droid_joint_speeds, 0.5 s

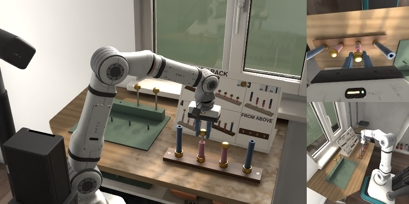R joints 44 13 104 0 63 -44, 398 -329 147, 0 0 -100, 1 100 0, 29. Torso joints 331. Base. Camera -860 -609 1038, 81 31 -51, 35 -94 -1

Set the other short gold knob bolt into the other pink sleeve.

[0.00, 0.02, 0.04, 0.00, -0.06, 0.00, 1.00, 0.000, 0.000, 0.000, 0.000]
